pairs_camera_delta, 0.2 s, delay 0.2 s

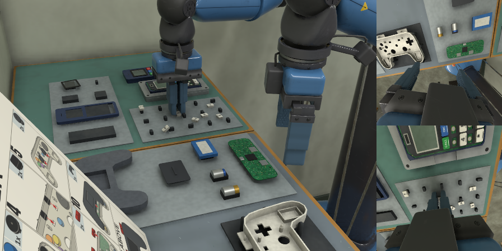R -25 -40 906, -1 86 52, 95 -15 27, 10. L 154 17 631, -1 86 52, 8 -51 85, 94. Camera 448, 1 -86 -51

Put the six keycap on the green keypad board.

R: position x=+1 y=-7 z=-4 grip=-2 | L: position x=+0 y=+0 z=+0
